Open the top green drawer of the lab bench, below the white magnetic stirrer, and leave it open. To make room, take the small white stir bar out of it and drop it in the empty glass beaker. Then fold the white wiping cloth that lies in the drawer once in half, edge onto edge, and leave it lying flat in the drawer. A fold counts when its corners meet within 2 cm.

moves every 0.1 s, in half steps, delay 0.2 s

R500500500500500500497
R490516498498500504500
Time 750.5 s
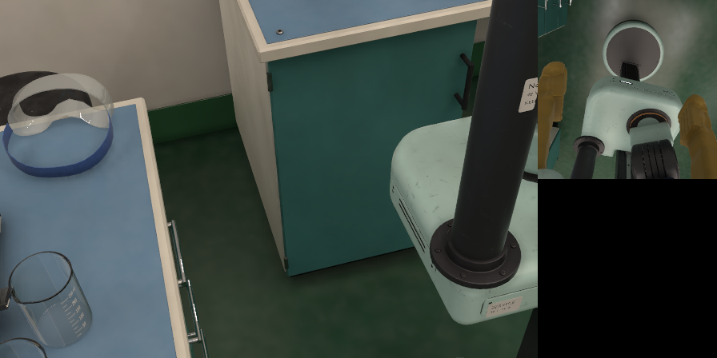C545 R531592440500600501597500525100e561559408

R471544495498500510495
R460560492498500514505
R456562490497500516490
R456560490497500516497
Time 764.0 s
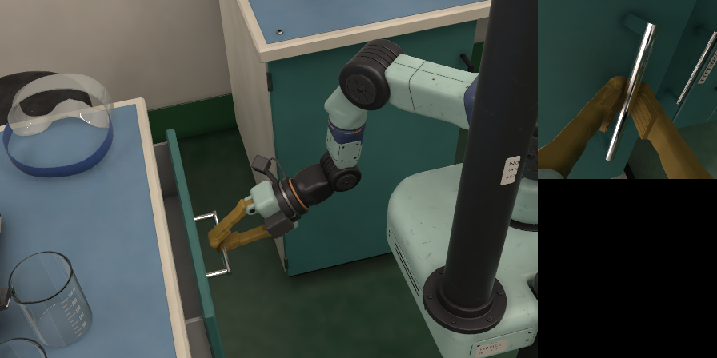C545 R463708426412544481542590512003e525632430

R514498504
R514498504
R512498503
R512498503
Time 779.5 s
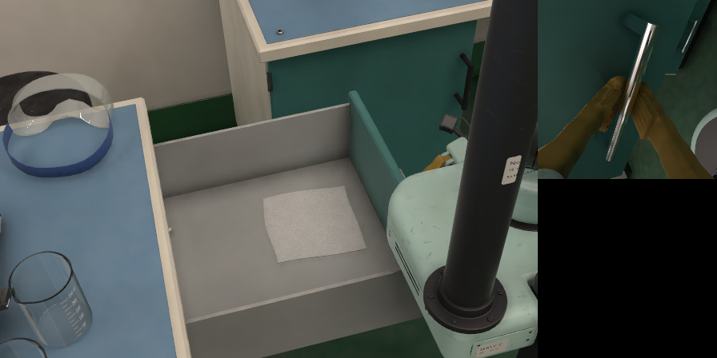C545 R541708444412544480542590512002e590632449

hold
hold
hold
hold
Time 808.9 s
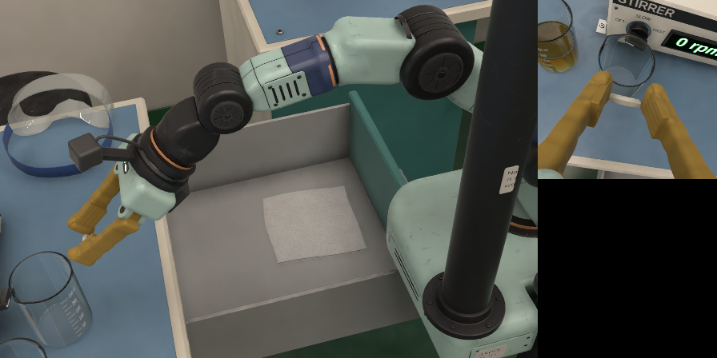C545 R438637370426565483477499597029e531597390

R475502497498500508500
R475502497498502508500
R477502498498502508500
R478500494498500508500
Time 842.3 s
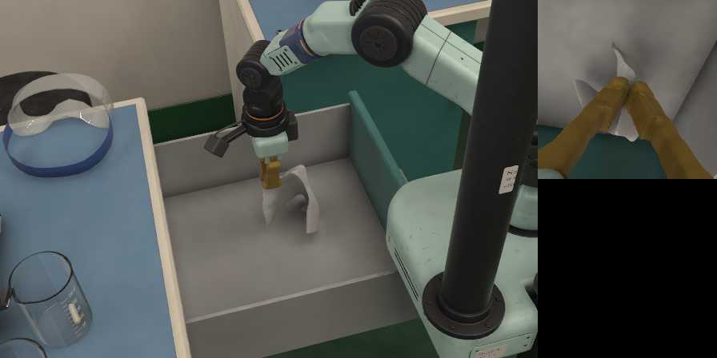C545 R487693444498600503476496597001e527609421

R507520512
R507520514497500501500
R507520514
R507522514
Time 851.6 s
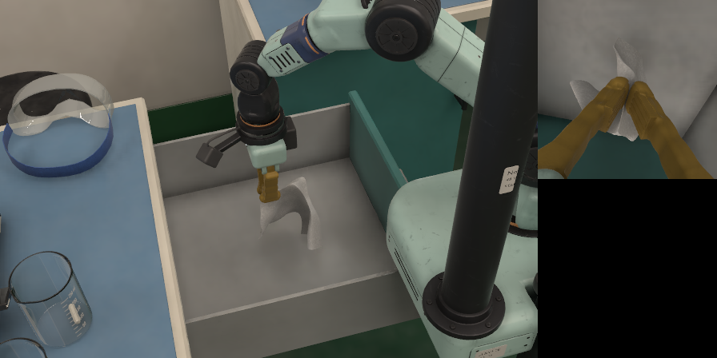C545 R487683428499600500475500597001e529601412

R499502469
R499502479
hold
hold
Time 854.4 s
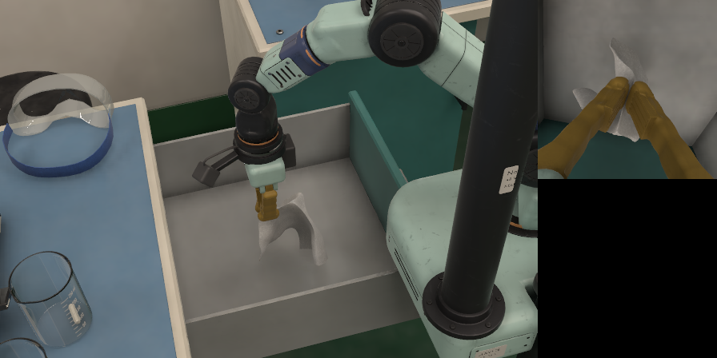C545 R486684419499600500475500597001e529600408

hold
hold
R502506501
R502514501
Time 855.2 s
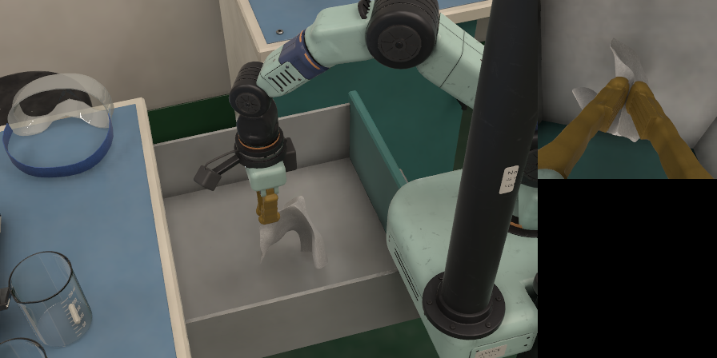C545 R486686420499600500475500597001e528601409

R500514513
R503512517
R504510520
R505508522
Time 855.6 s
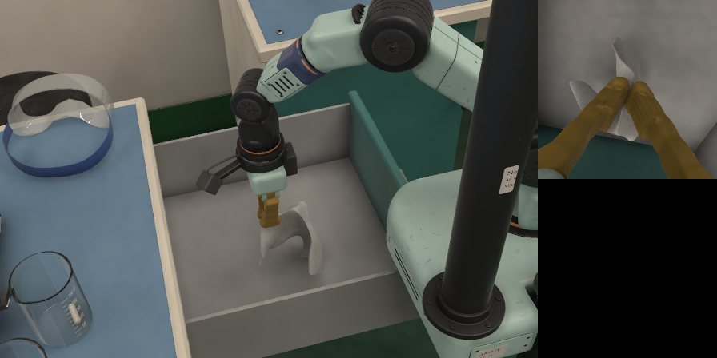C545 R486690422499600500475500597001e527602410

R504506524500500500500
R504506524
R504506524
R504506524500500500500
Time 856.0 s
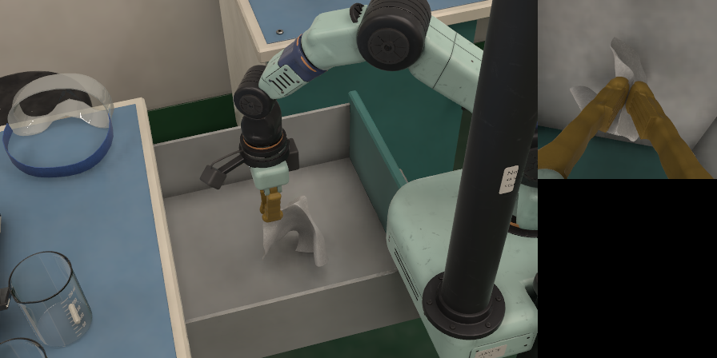C545 R487691426499600499475501597001e527604412

R504506524
R504506524
R504506524
R504508524
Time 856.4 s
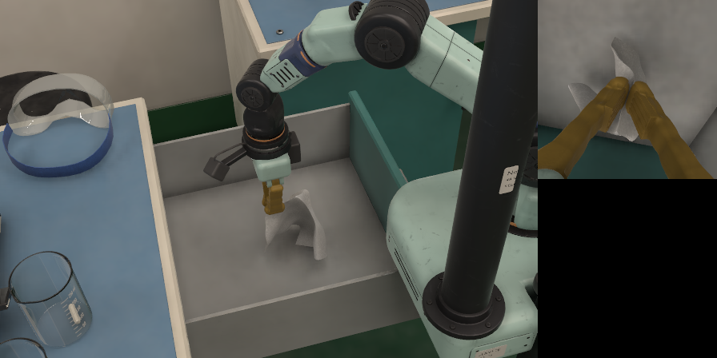C545 R488693431499600499475501597001e527605415

R504508524
R504508524
R504510524
R503512526
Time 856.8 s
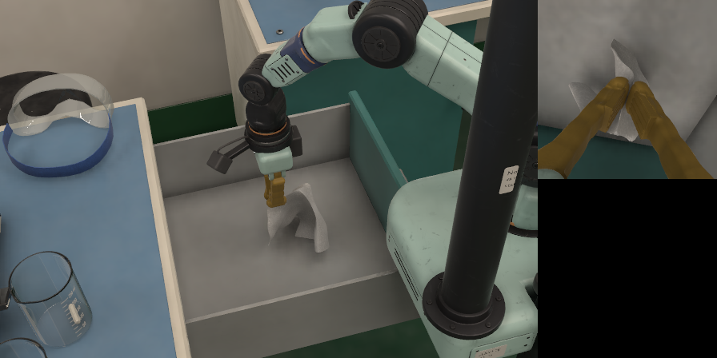C545 R488694436499600499475501597001e527607418

R502512523
R502512523
R504512524
R504514524
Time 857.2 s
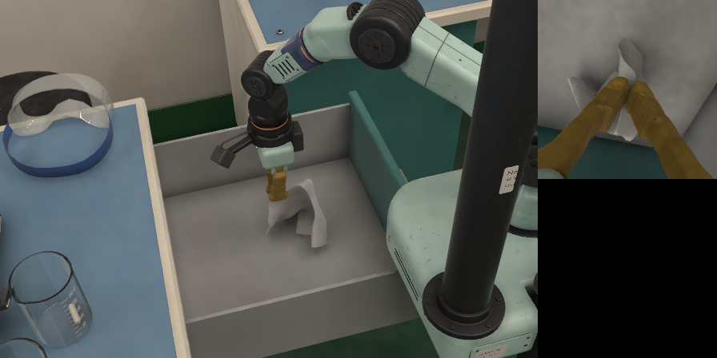C545 R489697441499600499475501597001e526610421

R507516523
R508516521
R505514522
R504514524
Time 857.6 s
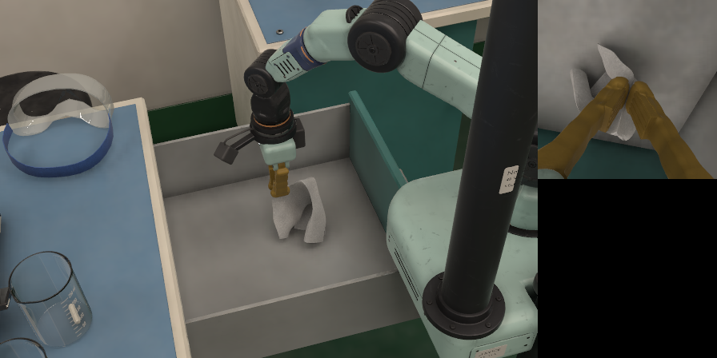C545 R490700446500600499475501597001e526613424

R504514524
R504512520
R503506512
hold
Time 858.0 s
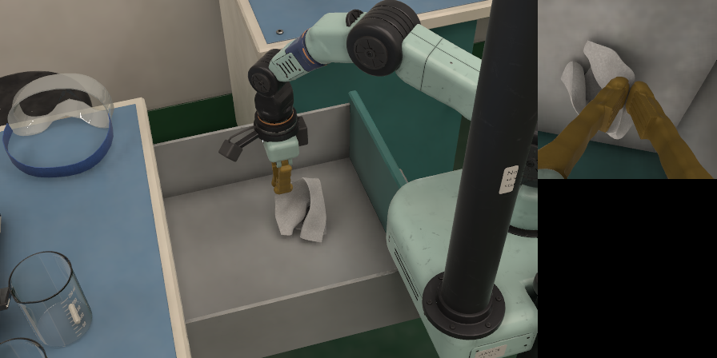C545 R491703451499600499475501597001e526617427

hold
hold
hold
hold
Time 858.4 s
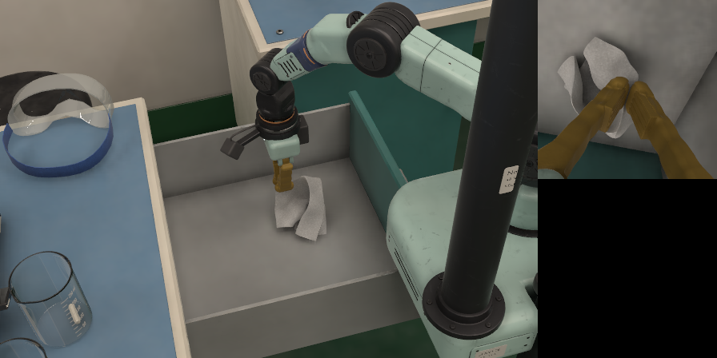C545 R491704453499600499475501597001e526618428

hold
R502502501
R502506505
R503508508
R503506508
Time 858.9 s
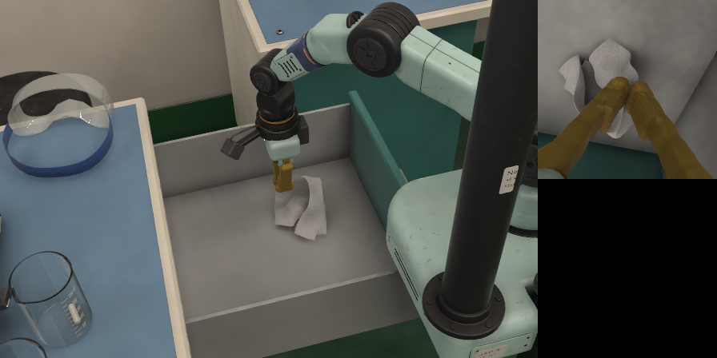C545 R491704453499600499475501597001e526618428

R506506507
R505508509
R505508509
R505508509
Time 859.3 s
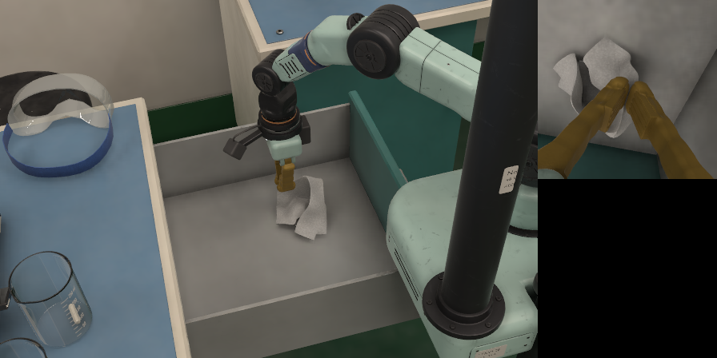C545 R492706455499600499475501597001e527619429

R505508509
R503508508
R503508508
R505508509
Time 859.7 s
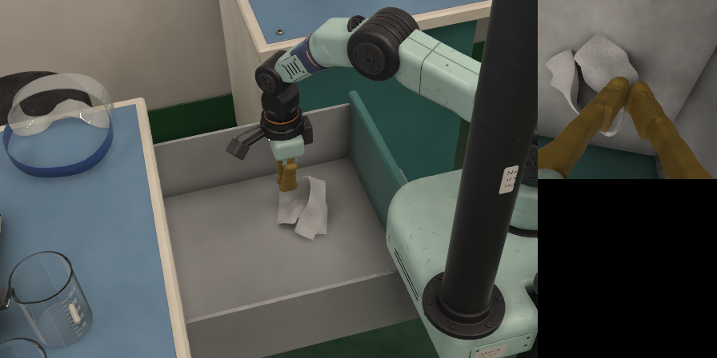C545 R493707457499600499475501597001e527621430

R505508509
R503508508502500501500
R503508508
R503510508
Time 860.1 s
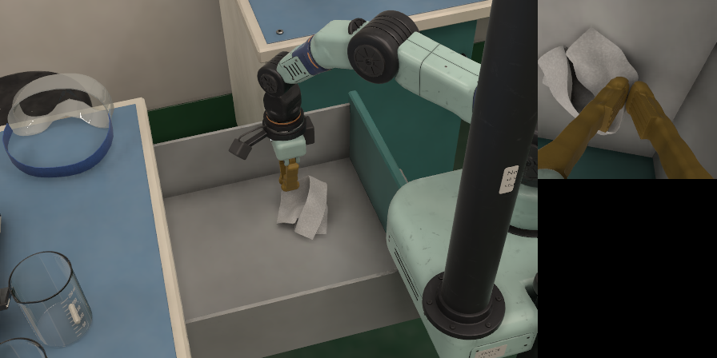C545 R494709458499600499475501597001e527623431

R506510507
R506508507
R504508506
R505510504
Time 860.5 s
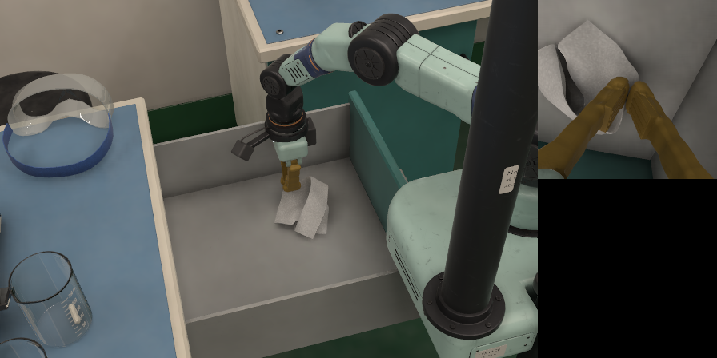C545 R494711460499600500475500597001e527624432

R505510504
R506510507
R506510507
R506510507
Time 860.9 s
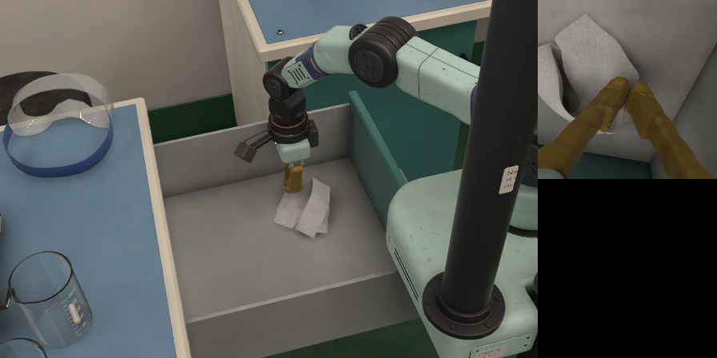C545 R495713461499600500475500597001e528626433

R505508504
R505508504
R505510504
R503510504
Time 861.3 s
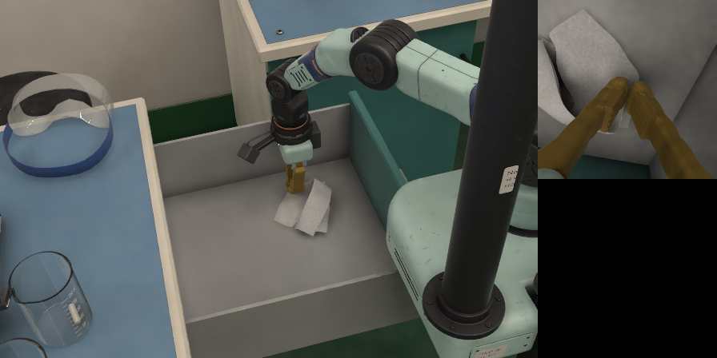C545 R496715462499600500475500597001e528628434

R504510502
R504510502500500500514
hold
R501502503
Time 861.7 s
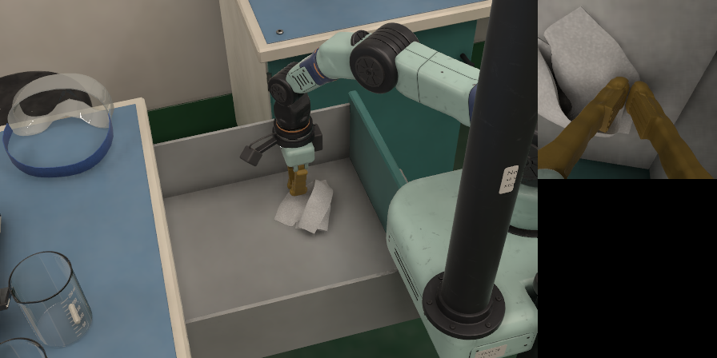C545 R497717463499600500475500597001e528629434

hold
hold
hold
R500500500500500500515
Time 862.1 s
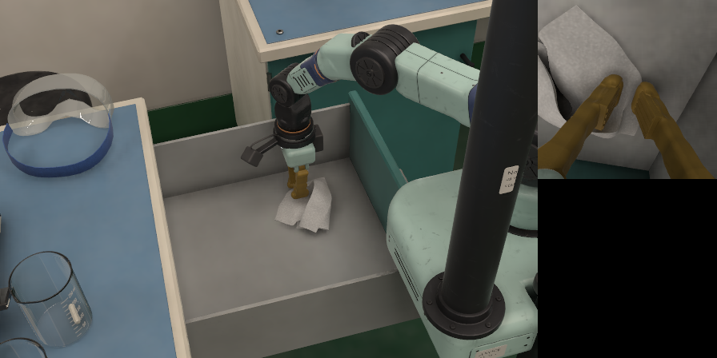C545 R497718463499600500475500597015e528630435

hold
hold
hold
R501500498500500500512
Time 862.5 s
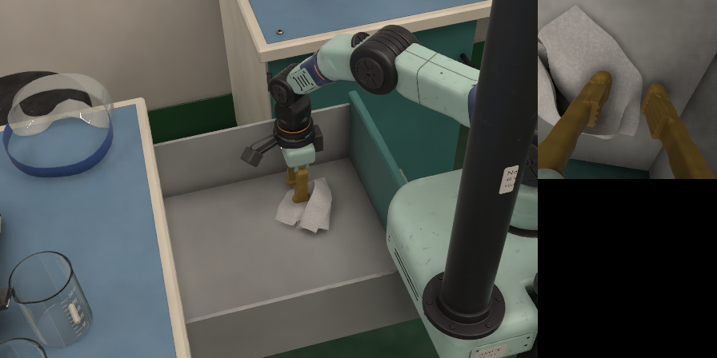C545 R497718463499600500475500597030e528630435

hold
hold
hold
R496488503
R494478504500502500503
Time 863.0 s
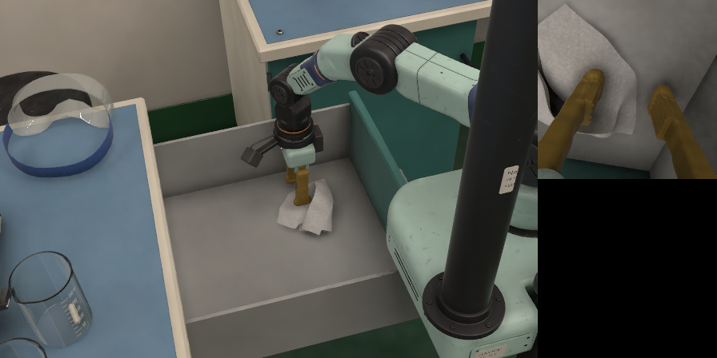C545 R497718463499600500475500597042e528630435

R494472504
R495470502
R497470501
R500472500500500500505
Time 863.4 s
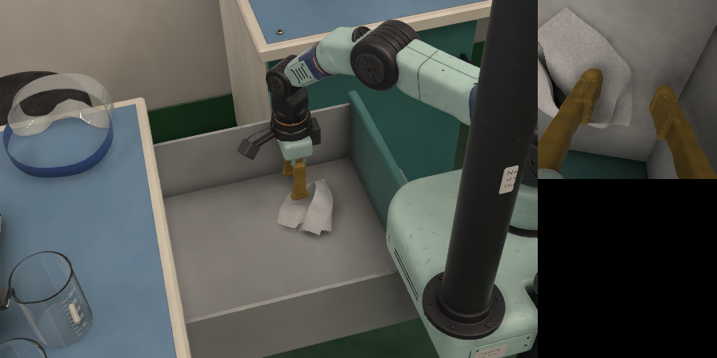C545 R496714464499600500476500597045e528628434

R503472499
R504472497498500499508
R506470496
R508468493500500500508
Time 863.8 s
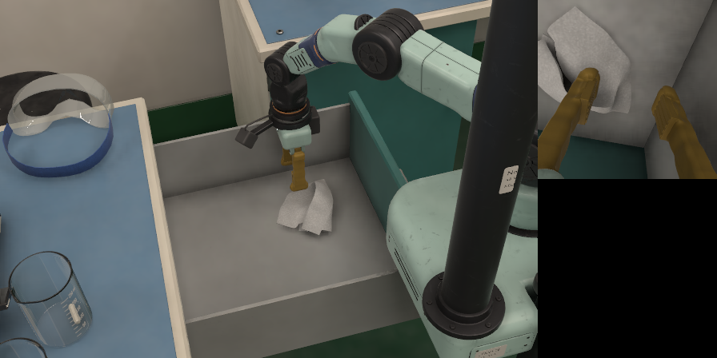C545 R496707464499600500476500597055e529624434

R511466490
R514466489500500500508
R514464489
R514464489498500499508
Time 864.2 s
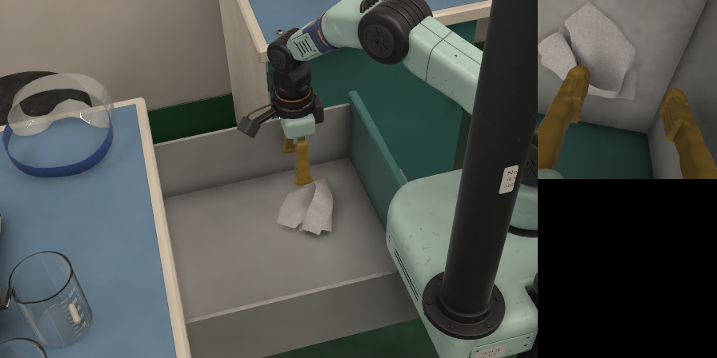C545 R498701462499600500476500597071e530617432

R514464489
R514466489498500499508
R514468489
R516468490500500500505
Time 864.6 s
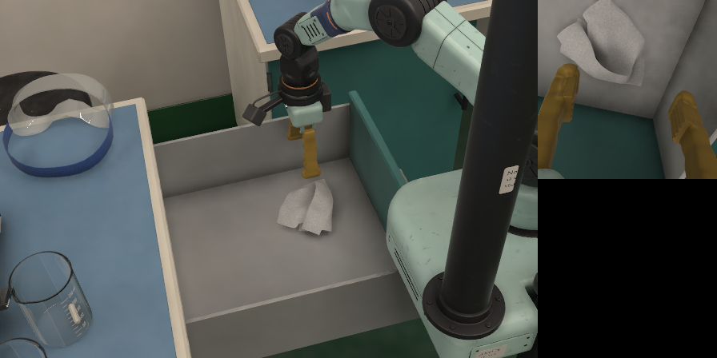C545 R501693460499600500476500597087e533609430

R519468489
R521468488500500500505
R522470486
R522472486
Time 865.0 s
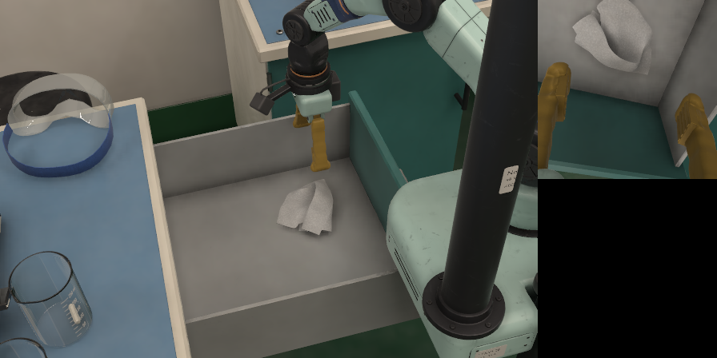C545 R504686457498600500476500597099e537602428

R513482491
R506494496499500497500
hold
hold
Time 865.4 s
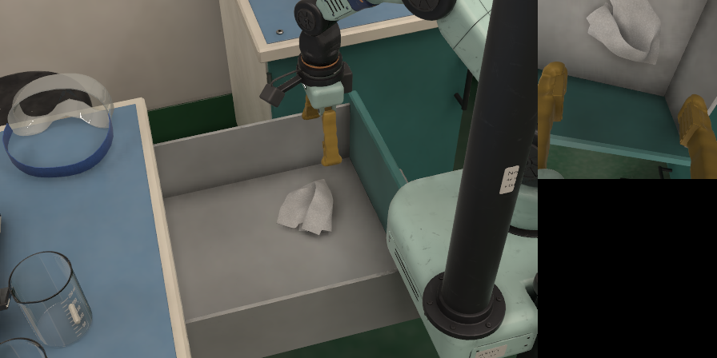C545 R508681455498600500476500597100e540597425

hold
R489514495498498504486
R477528489498498510472
R470536488497498512500
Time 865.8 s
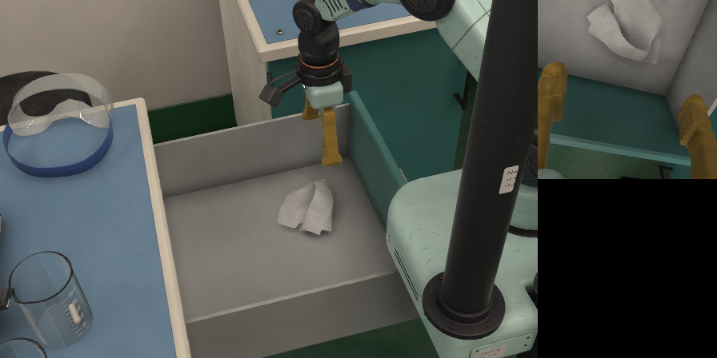C545 R508682455499600499476500597100e540597425

R470534488497498512460
R471534486497498512460
R469532485498498513466
R468532487498496513500
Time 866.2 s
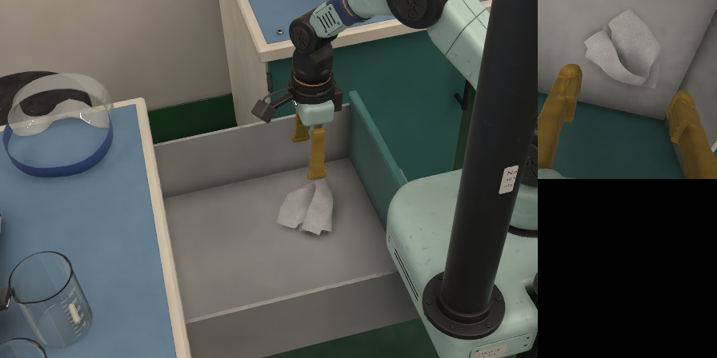C545 R502689453492600497474501597065e538600426

R469532490497496512485
R470532493497498512500
R473534492498498513490
R477536491498496514500
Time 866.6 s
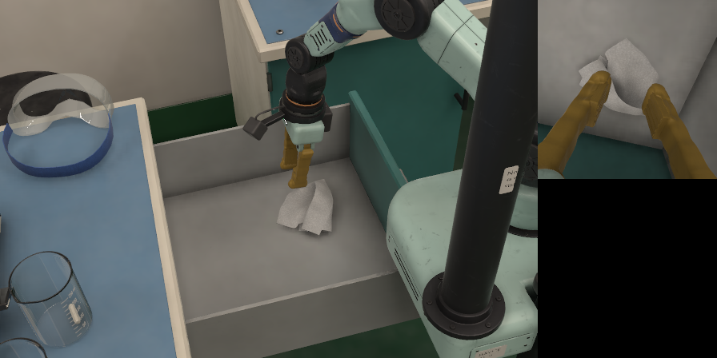C545 R495696450484599495472501596030e534604427

R483536494496496514491
R485536495496496514500
R486536493497496512494
R487536494497496512500
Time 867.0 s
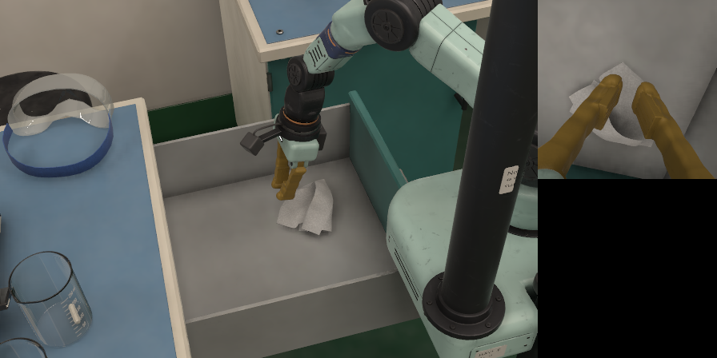C545 R490704448475596492469500595012e532610429

R490536498498496510500
R492534498498498508500
R495530497
R498518499501500503500
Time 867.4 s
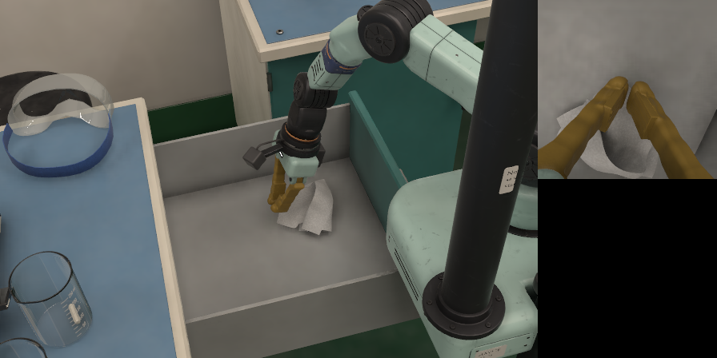C545 R488712447469594489467500594002e530616432

hold
hold
hold
R500502500
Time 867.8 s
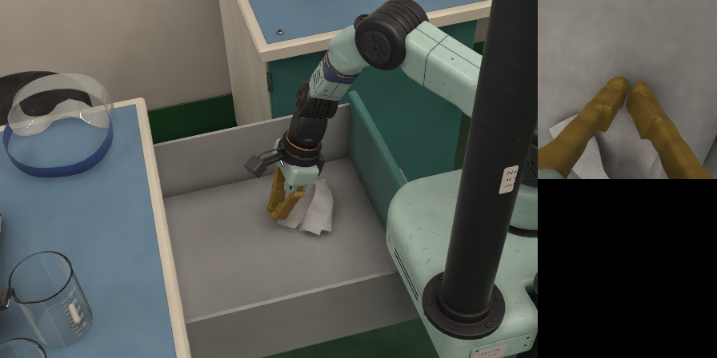C545 R487715447467594489466499594002e530619433

R499506497
R500508496
R502506496499500502500
R501506498
R500506500
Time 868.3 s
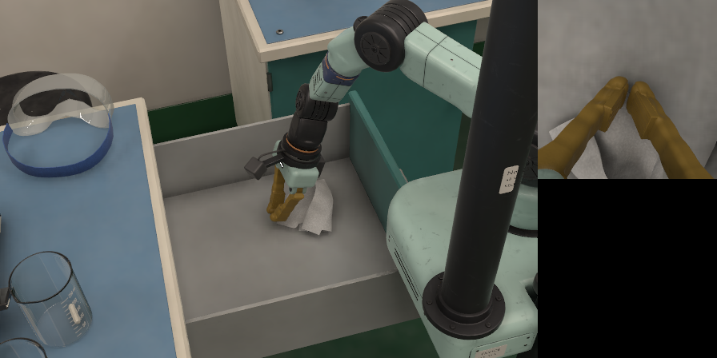C545 R487716447467594489467499594002e529620433

R500506500
R501504498
R499502497
R499502497
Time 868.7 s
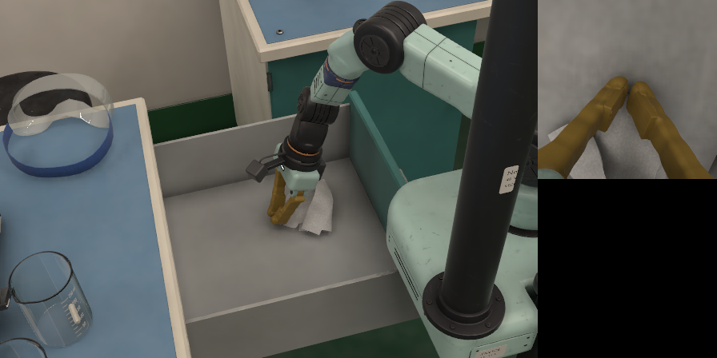C545 R487717446466593488466500594002e529621433

R498504499
R500504500
R500504500
R502504501
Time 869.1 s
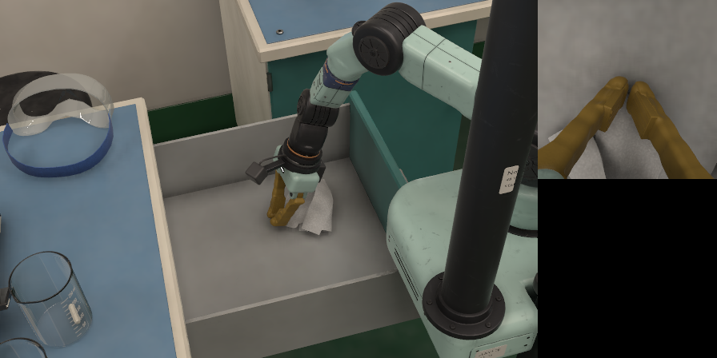C545 R487718446466593488467500594002e529621433

R500500500
hold
hold
hold
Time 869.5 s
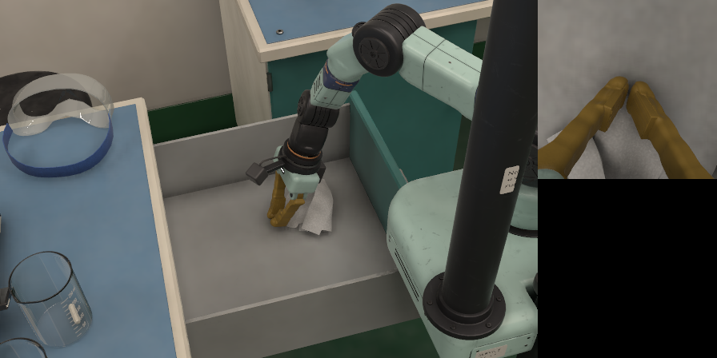C545 R487718446466593488467499594002e529621433

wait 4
R500502500501500498500
hold
hold
R498502504500504500500
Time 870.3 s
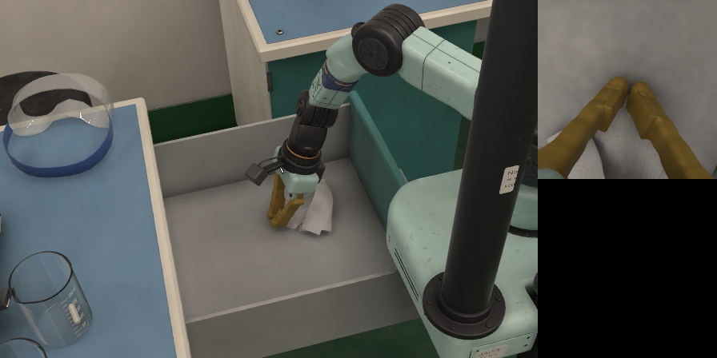C545 R487718446467594489467499594002e529621433

R495502506498510499500
R491504509500514500500
R489502508500514500500
R489502508500514500500
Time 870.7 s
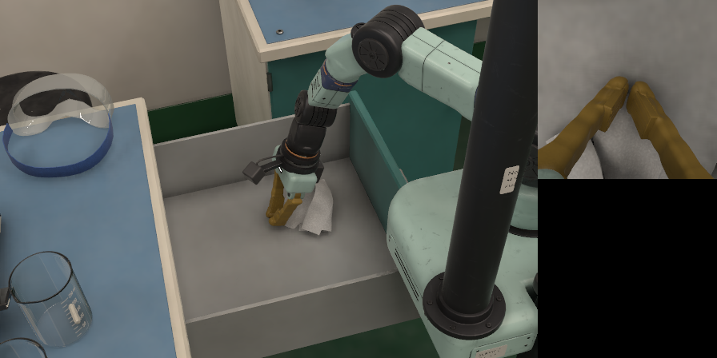C545 R487718447467594490471500596002e529622433

R489504510500514500500
R490502511500514500500
R490502511500514500500
R489502510500512500500
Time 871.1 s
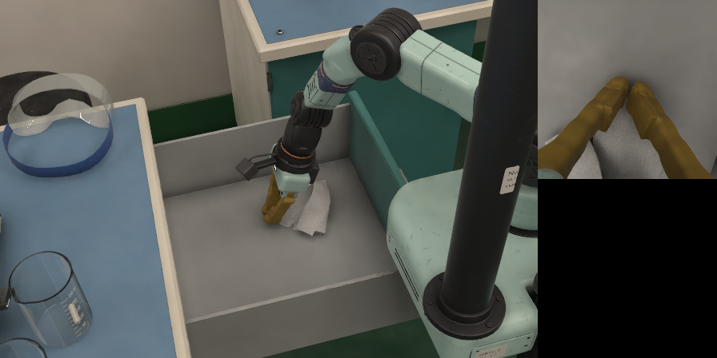C545 R485718449466594493481500598002e528622432

R489502508500512500500
R489504508500514500500
R489502510500514500500
R490502511500514500500
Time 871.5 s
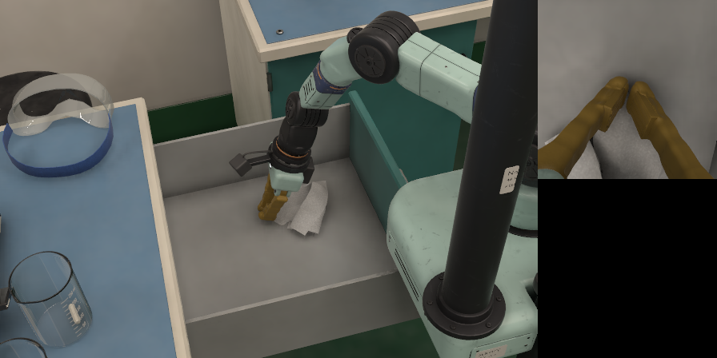C545 R483718450466594496490500599002e527623432

R489502510500514500500
R489504508502514501500
R489502508502514501500
R490502511500514500500
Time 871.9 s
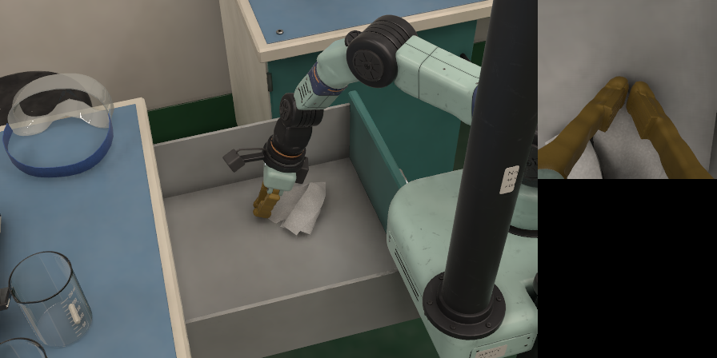C545 R481718452466594500500500600002e527624431

R489504510500514500500
R491502509500514500500
R491502509500512500500
R489504510500512500500
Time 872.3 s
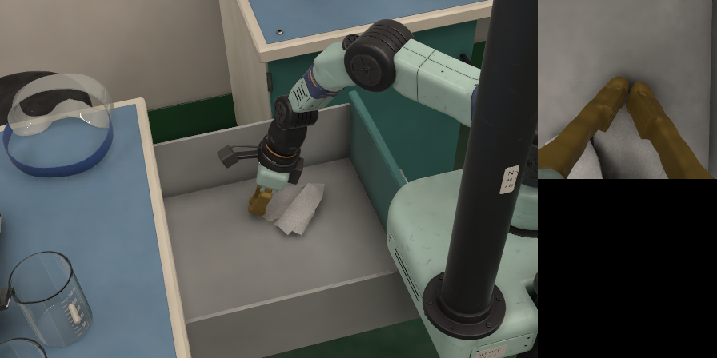C545 R479718454466594504510499600002e526625431

R489502510500514500500
R491502509500514500500
R491504509500514500500
R489502508500514500500
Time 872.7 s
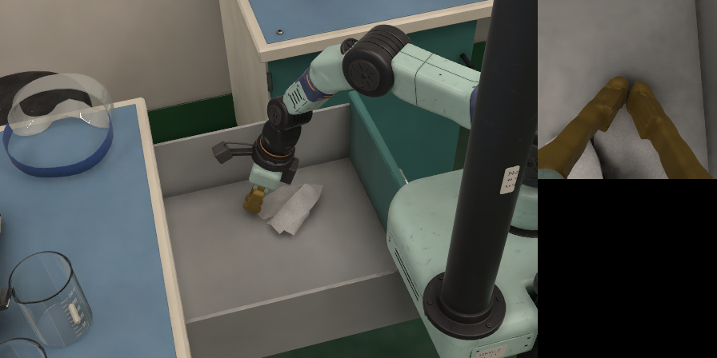C545 R477718456466594507519500598002e525627430

R489502508500514500500
R490504511500514500500
R490504511502514501500
R490502511502514501500
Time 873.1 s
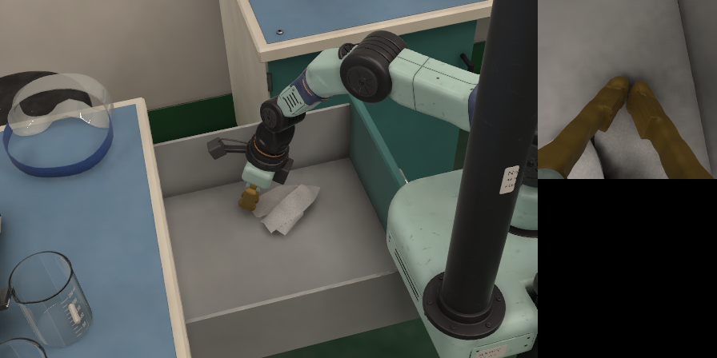C545 R475718458467594510529500596002e524629430

R489502508500512500500
R489504508500512500500
R491504509500514500500
R495504506500510500500
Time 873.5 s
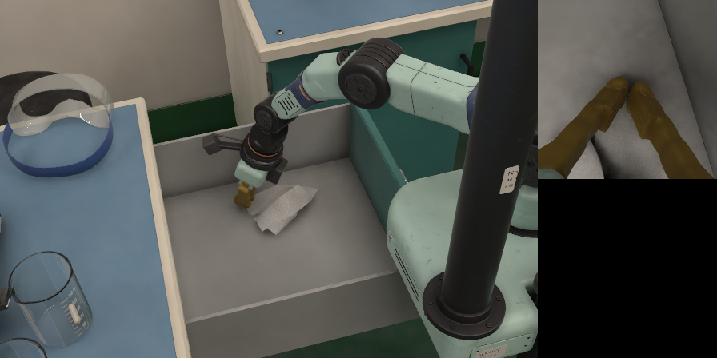C545 R473718459468594514538499593002e524631429

hold
R497502501
hold
hold
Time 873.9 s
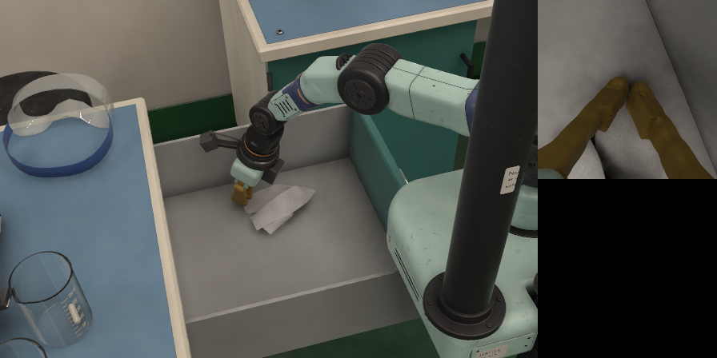C545 R472718460469594515543499590002e523633429

hold
R500496500499500502500
R502490501499500502512
R504482500498498499500
R508480497498496495524
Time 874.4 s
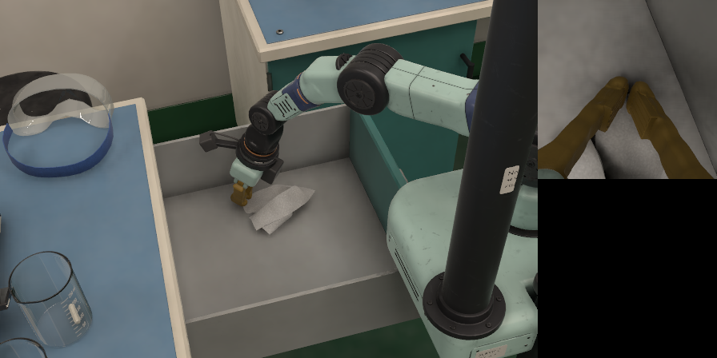C545 R472718460469594515543500590002e523633429

R510484494495496491500
R512492493494496488522
R512500493493498486500
R512506493493498486500
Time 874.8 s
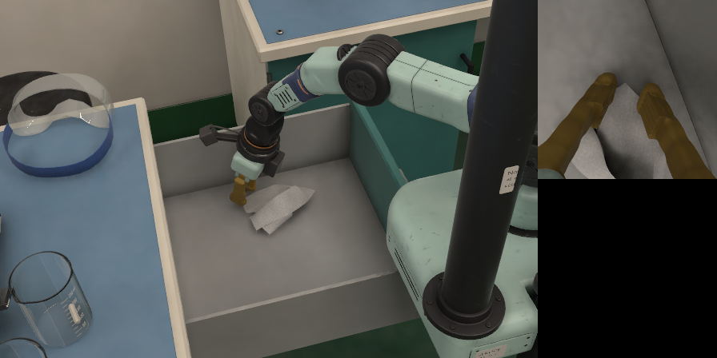C545 R473715460472595513541500591026e524630429

R509510495
R504510500
hold
hold
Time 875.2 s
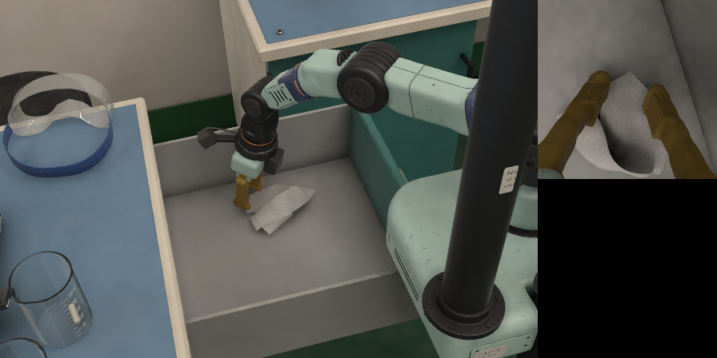C545 R475715459480597509540500592032e523633429

hold
R499500502
R501502507
R501506507501500498500
